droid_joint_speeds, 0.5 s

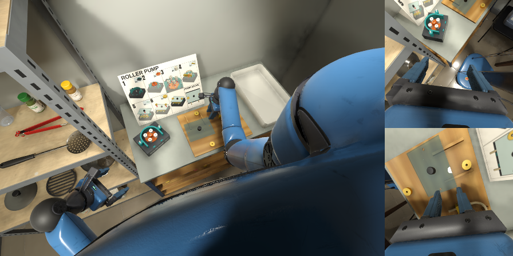R joints 26 15 79 13 -96 84, 497 -367 96, 7 21 -97, 95 -32 0, 38. L joints 14 -23 141 34 -102 107, 336 155 255, 32 -48 -82, -92 -36 -15, 94. Torso joints 845. Camera 87 -31 912, 41 -22 -88, -48 -88 0

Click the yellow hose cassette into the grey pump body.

[0.22, 0.21, -0.36, -0.38, 0.19, -0.65, 0.60, 0.00, 0.00, 0.00, 0.00, 0.00, 0.00, 0.00, 0.000]
